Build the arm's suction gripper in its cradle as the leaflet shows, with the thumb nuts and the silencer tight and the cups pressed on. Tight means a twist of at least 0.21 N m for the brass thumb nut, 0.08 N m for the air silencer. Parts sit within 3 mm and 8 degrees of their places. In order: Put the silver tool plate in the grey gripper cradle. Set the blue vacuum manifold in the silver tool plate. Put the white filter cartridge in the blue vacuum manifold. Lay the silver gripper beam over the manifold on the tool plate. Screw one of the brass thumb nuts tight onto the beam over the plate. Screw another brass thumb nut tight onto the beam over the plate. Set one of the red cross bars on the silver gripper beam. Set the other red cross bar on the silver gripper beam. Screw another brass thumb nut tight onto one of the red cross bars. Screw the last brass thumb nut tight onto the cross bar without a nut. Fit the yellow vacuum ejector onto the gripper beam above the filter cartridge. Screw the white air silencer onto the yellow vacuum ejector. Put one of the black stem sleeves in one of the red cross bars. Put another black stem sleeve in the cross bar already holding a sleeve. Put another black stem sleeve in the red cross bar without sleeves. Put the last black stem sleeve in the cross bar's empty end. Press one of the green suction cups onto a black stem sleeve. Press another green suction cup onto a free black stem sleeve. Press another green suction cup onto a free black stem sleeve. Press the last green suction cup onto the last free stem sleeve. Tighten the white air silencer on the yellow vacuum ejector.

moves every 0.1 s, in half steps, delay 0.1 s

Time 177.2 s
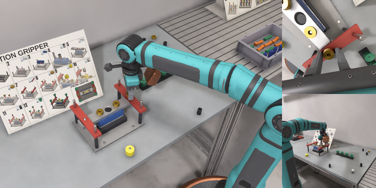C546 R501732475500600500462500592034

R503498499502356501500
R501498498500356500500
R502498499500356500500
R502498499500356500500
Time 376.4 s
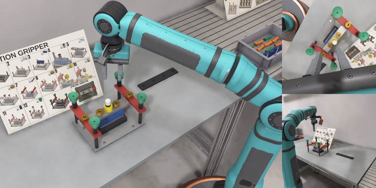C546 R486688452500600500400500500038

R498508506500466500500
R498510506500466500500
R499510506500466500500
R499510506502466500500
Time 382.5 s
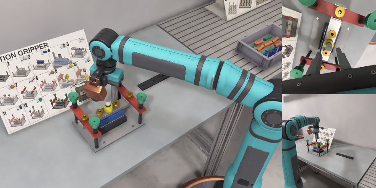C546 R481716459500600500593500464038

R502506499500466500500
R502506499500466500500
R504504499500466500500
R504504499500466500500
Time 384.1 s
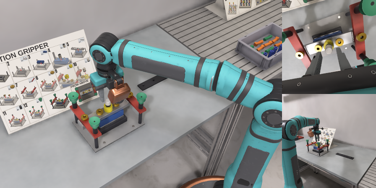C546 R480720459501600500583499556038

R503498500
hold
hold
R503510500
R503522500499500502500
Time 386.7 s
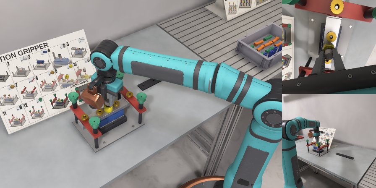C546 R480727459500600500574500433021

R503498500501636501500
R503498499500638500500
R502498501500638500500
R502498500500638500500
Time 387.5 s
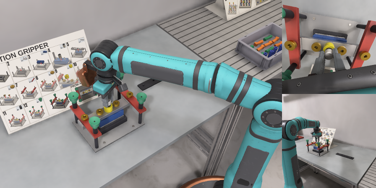C546 R480727459500600500432500427022

R503498500500638500500
R503498499500640500500
R503498499500640500500
R502498498500640500500
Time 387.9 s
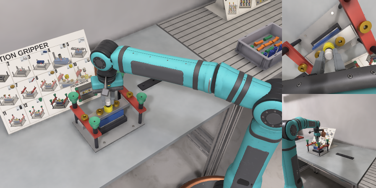C546 R480727459500600500400500497021

R502498500500638500500
R502498499500640500500
R502498499500640500500
R502498499500640500500
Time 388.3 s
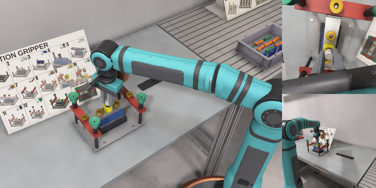C546 R481727459500600500427500569021

R501496498498638499500
R503496499498640499500
R502496501500616500500
R502498500500574500500
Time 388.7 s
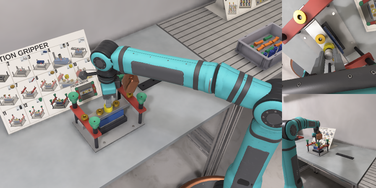C546 R480727459500600500498500600022

R502498500500534500500
hold
hold
hold
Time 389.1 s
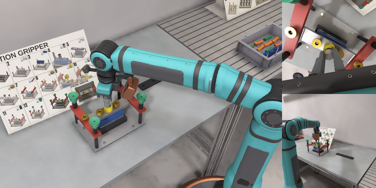C546 R480727459500600500520500598021

R502498500500502500510
R502498500500500500508
R504496499500494500500
R504496499500460500500
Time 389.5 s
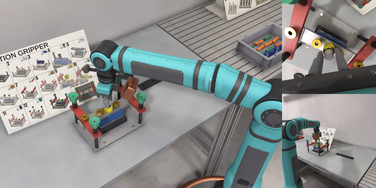C546 R480727459500600500520500598029

R504496499500424500500
R502498500500394500500
R502498500500382500500
R502498498500378500500
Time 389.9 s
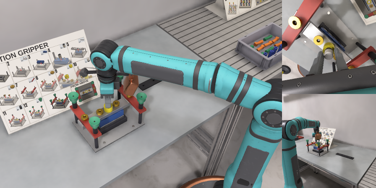C546 R481727459500600500486500599029

R503498499500378500500
R503498499500378500500
R503498500500378500500
R503496500501378501500
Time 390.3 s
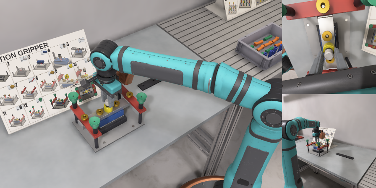C546 R480727459501600500420501560029

R502496499501384502500
R502496499501418502500
R502498500500456500500
R502498500500484500500
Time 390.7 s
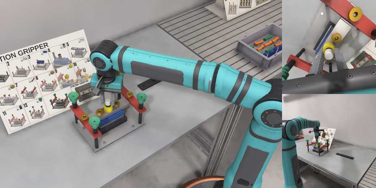C546 R480727459501600500400500505029

hold
hold
R504498498500500500485
hold
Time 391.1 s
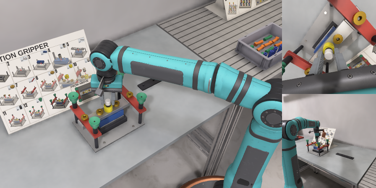C546 R480727459501600500400501501028

hold
hold
R502498500500508500492
R502498500500540500500
R502498500500578500500
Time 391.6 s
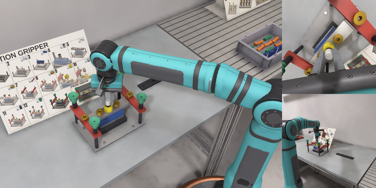C546 R480727459500600500400500501021

R502498500500608500500
R502498500500620500500
R502498499500624500500
R502498499500624500500
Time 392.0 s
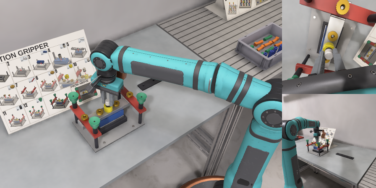C546 R481727459500600500418500557021

R502498499500624500500
R501498498499624502500
R501498498499624502500
R502498501500618500500
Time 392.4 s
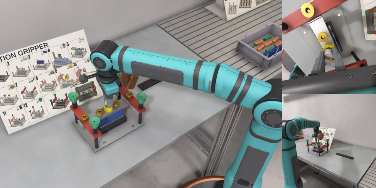C546 R481727459500600500466500594021

R502498500500586500500
hold
hold
hold
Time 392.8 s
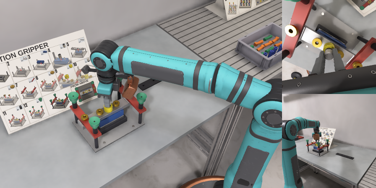C546 R480727459500600500518500598021

hold
hold
R502498500500502500517
hold
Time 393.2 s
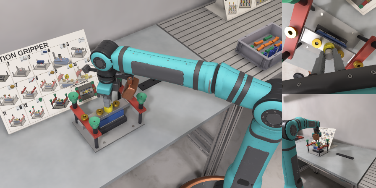C546 R480727459500600500520500598021

hold
hold
hold
hold
R502486500
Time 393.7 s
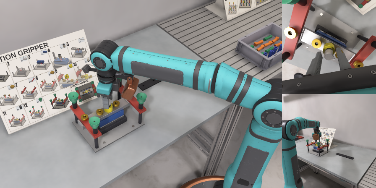C546 R480727459500600500521500598038

R502468500
R502440500
R504412499
R507390494500500500540
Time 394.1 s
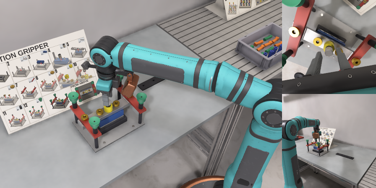C546 R480722459500600500521500598038

R512378487500500500540
R516374480500500500540
R519372475500500500540
R521370475500500500524
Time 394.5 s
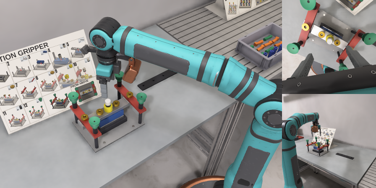C546 R482702457500600500521500598096

R519378475
R515414483
hold
R505484497
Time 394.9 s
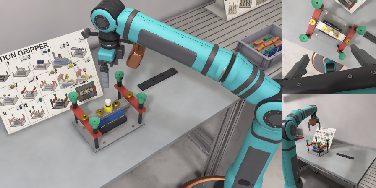C546 R484684454500600500521500598110

hold
hold
hold
hold
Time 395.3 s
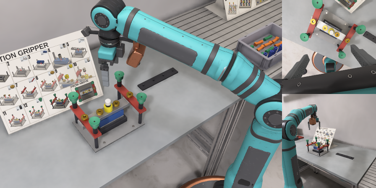C546 R485683454500600500521500598110

hold
hold
hold
hold
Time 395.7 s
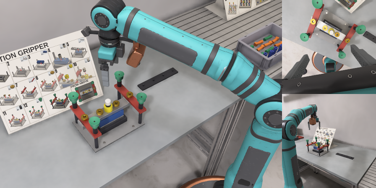C546 R485683454500600500521500598110

hold
hold
hold
hold
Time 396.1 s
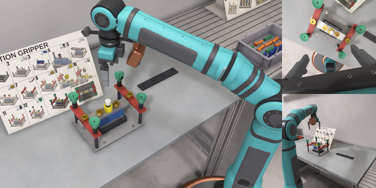C546 R485683454500600500521500598110

done
